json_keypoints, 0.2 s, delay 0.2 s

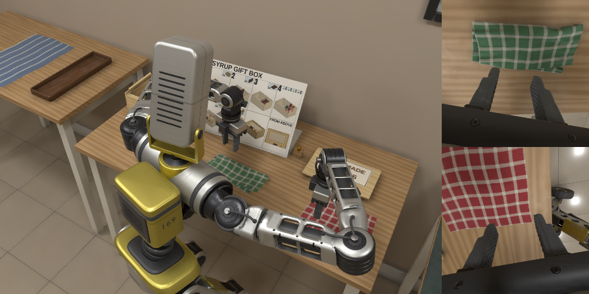R 346 -293 153, 0 0 -100, -94 -33 -1, 50. L 356 114 143, 0 0 -100, 1 -100 0, 43. Base. Camera -434 -689 1150, 50 54 -67, 73 -68 0
{"right": {"points": [345.7, -293.8, 273.0, 379.2, -281.9, 153.2, 313.2, -305.0, 152.8]}, "left": {"points": [355.9, 113.9, 263.0, 356.1, 82.1, 143.1, 355.7, 145.3, 143.0]}, "base": [0.0, 0.0, 0.000]}

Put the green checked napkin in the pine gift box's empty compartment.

{"right": {"points": [345.7, -293.6, 273.1, 379.2, -281.7, 153.3, 313.2, -304.8, 153.0]}, "left": {"points": [360.5, 97.8, 263.0, 366.0, 64.4, 142.9, 354.7, 131.6, 143.1]}}
